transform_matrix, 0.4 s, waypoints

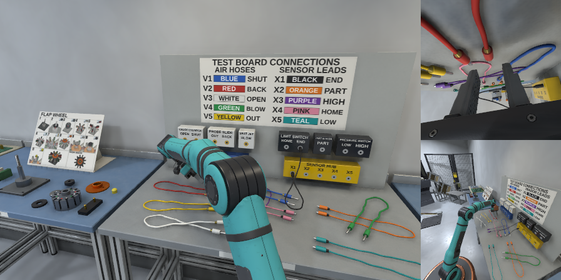R 771 314 47, -12 -76 -64, 99 -15 0, 31. Base. Camera -167 163 563, 93 14 -33, 14 -99 -1
matrix: 0.091 0.989 -0.116 0.771 0.636 -0.148 -0.758 0.314 -0.766 -0.005 -0.642 0.047; gripper: 0.031
base: 0.000 0.000 0.000

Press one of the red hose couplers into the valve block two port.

matrix: 0.092 0.990 -0.107 0.770 0.635 -0.141 -0.759 0.311 -0.767 0.002 -0.642 0.045
